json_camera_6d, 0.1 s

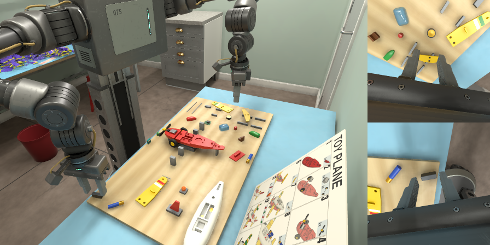R -254 192 661, 5 83 56, -98 -8 20, 41. L 210 -103 924, 5 83 56, 13 -56 82, 34. Camera 1364, -4 -82 -56
{"right": {"position": [-0.254, 0.192, 0.661], "rotation": [-0.214, 0.559, -0.801, -0.976, -0.082, 0.203], "gripper": 0.041}, "left": {"position": [0.210, -0.103, 0.924], "rotation": [-0.990, -0.038, 0.136, 0.133, -0.564, 0.815], "gripper": 0.034}}

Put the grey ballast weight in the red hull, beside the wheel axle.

{"right": {"position": [-0.254, 0.198, 0.665], "rotation": [-0.229, 0.559, -0.797, -0.972, -0.093, 0.214], "gripper": 0.041}, "left": {"position": [0.210, -0.103, 0.924], "rotation": [-0.990, -0.038, 0.135, 0.133, -0.564, 0.815], "gripper": 0.034}}
